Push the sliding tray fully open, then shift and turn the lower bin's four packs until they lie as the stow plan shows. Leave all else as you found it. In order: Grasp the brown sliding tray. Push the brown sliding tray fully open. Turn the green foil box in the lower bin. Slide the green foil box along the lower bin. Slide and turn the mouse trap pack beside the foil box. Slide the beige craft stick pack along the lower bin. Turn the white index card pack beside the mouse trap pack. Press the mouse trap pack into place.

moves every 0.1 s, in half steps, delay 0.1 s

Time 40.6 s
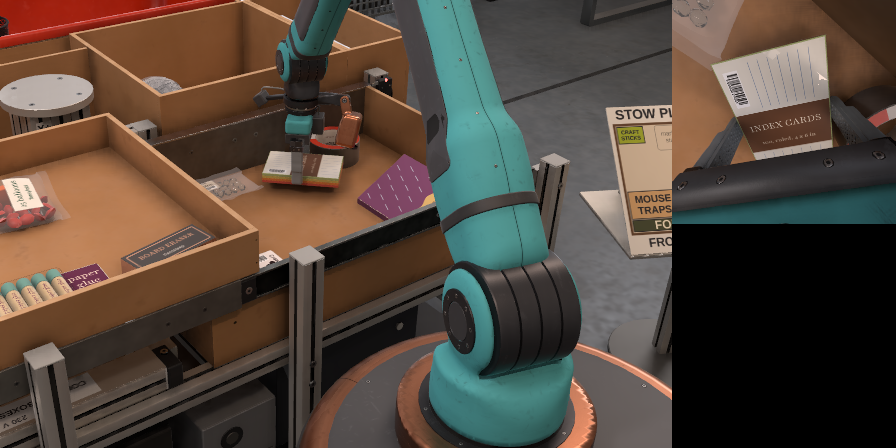C532 R492719659500600499511501599101

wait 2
R499496499
R501494496500494500500
R506484484500476500500
R512476468501454501500
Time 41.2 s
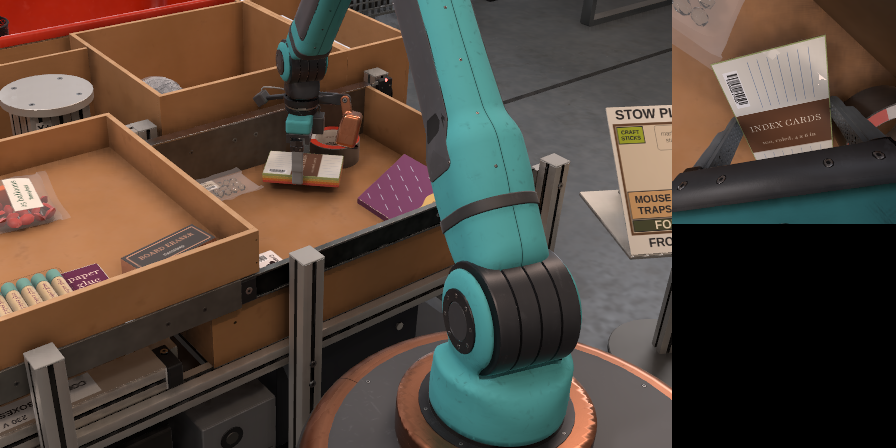C532 R492719658500600499509501600101

R513478442503430500500
R514488421501416499500
R510496407501408499500
R508502403500404500500
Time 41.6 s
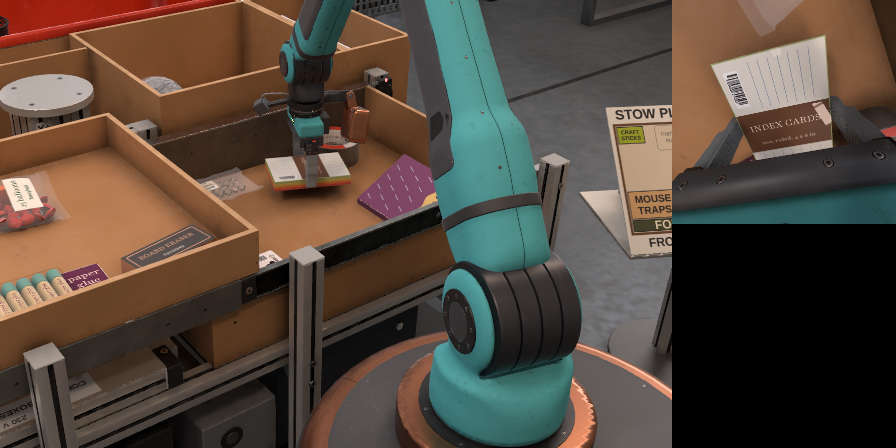C532 R494716647500600500462500592101

R509502402500404500500
R509504402500404500500
R509502399499404499500
R509504399499402499500
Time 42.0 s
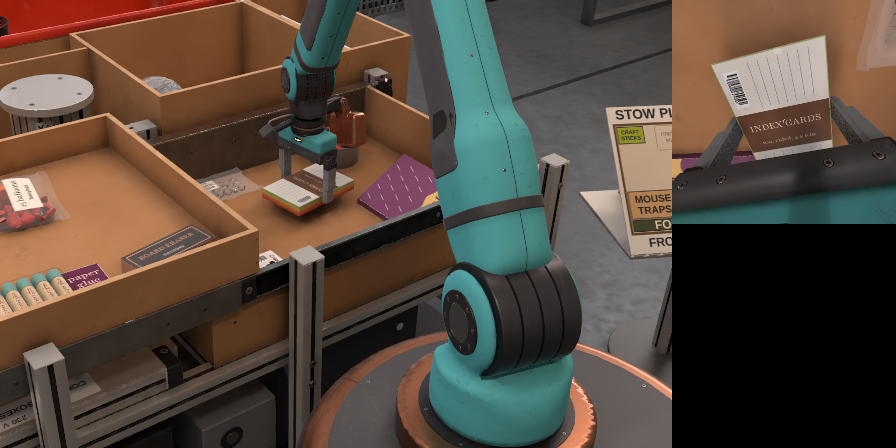C532 R495718632500600500422500563101

R509504399500402500500
R511504400500404500500
R511504400500404500500
R509504402500404500500
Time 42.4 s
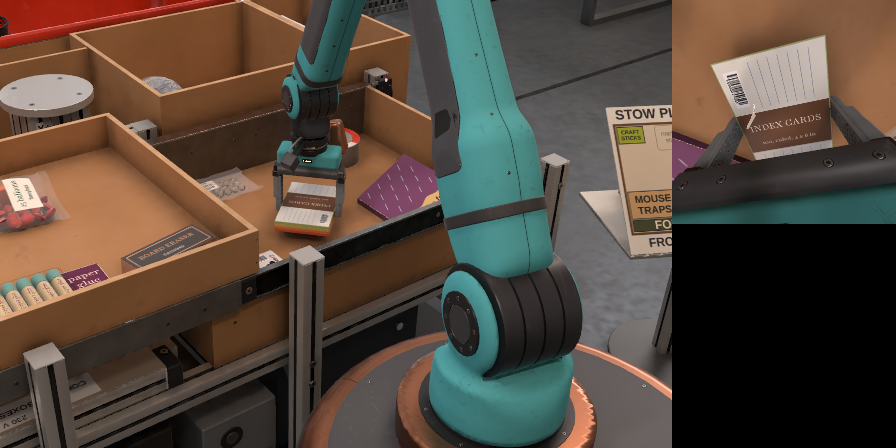C532 R497719615501600501400501510101

R508504400499404501500
R510504404499408501500
R508506416499424501500
R504510432500446500500
